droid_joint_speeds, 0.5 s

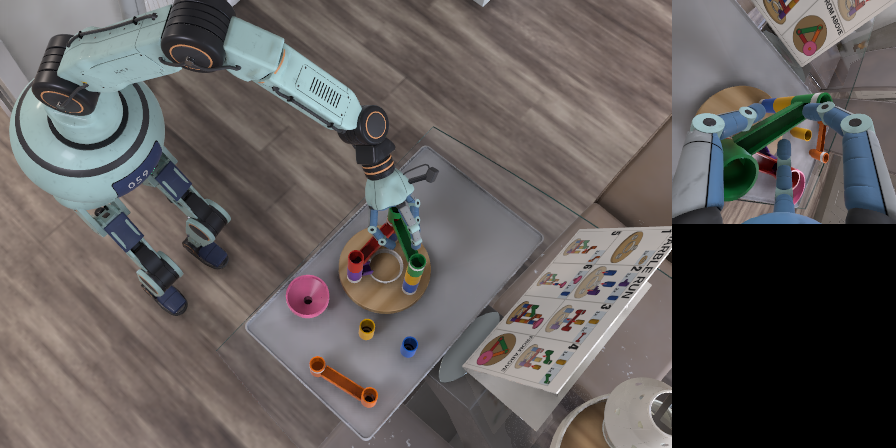R joints -27 38 89 102 -35 -11, 643 187 930, 66 -25 -71, 3 -93 35, 49, tips 0 -32 147, 28 16 147, -29 17 147. Torso joints 252. Camera 863 -337 2277, -24 31 -92, 79 61 1

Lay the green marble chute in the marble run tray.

[0.00, 0.02, 0.00, -0.02, 0.00, 0.02, 0.93, 0.000, 0.014, -0.003, -0.015, -0.008, -0.005, 0.015, -0.010, -0.005, 0.000]
